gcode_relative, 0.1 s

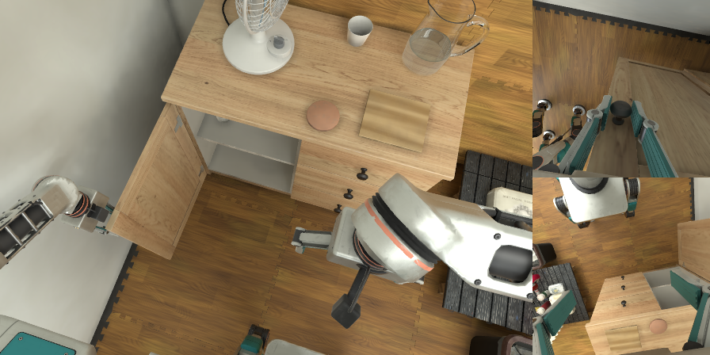R 412 75 653, 0 0 -100, 0 100 0, 144. L 395 656 189, -1 -18 -98, 100 -3 0, 33. Camera 307 174 1264, 31 10 -95, 30 -96 -1

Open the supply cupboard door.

T2 G91 G1 X0.0 Y0.0 Z0.0 A0.0 B0.0 C0.0 S54.6
